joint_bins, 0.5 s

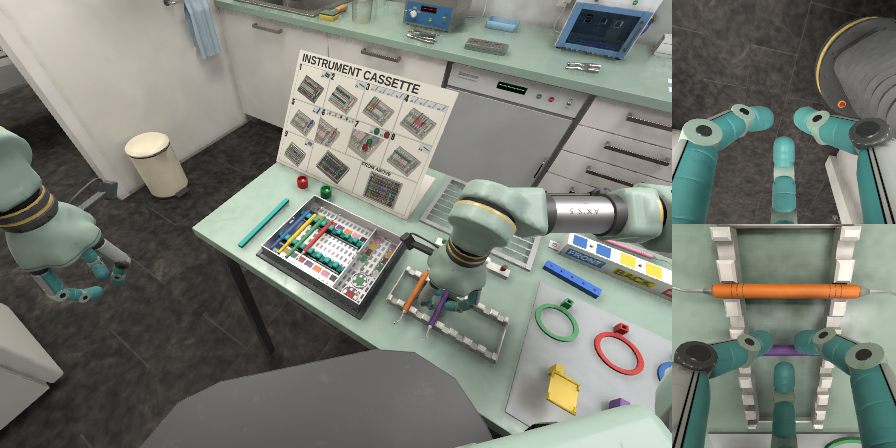R joints 71 62 -87 136 -139 105 -63, 334 -264 31, 0 0 -100, 25 -97 0, 21, tips 0 -19 147, 16 9 147, -16 10 146. L joints 101 60 -99 120 -118 106 -66, 419 290 144, 0 -1 -100, -4 -100 1, 20, tips 0 18 146, 16 -9 147, -15 -9 147. Torso joints 414. Base. Head -11 49. Camera 102 -16 563, 65 -13 -75, -20 -98 0

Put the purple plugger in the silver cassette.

125 127 127 126 126 125 129 38 128 128 128 128 128 128 128 128 128 128 128 128 128 128 128 128 37 128 128 128 128 128 128 128 128 128 128 128 128 128 128 128
